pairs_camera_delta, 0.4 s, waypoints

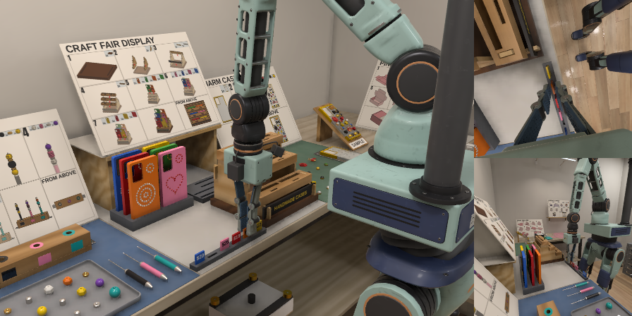R 23 154 1136, 0 93 36, 74 25 -63, 14. Base. Camera 575, 0 -94 -34

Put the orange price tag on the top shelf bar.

position x=+0 y=+4 z=+1 rotation rx=+0.0 ry=+0.0 rz=+0.1 | base forward=+0 left=+0 turn_left=+0.0
